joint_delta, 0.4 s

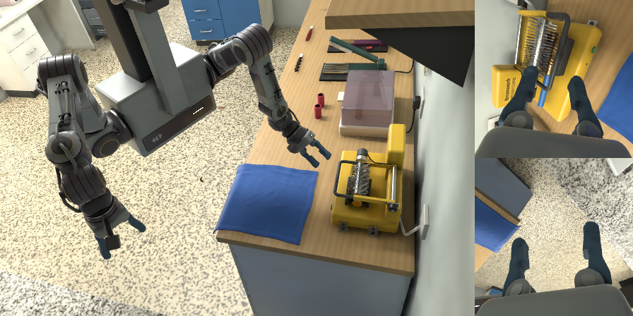R joints 163 1 -27 98 -15 -65 -12, 376 -347 427, 0 0 -100, 0 -100 0, 72. L joints 128 -8 -2 131 12 50 -53, 409 259 203, 74 15 -65, -58 -34 -74, 40. Torso joints 580. Base. Camera 949 -380 1044, -62 39 -68, 66 73 -18

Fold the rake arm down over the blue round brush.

R500500500500500500500500 L622503531609518488506532 B500500500
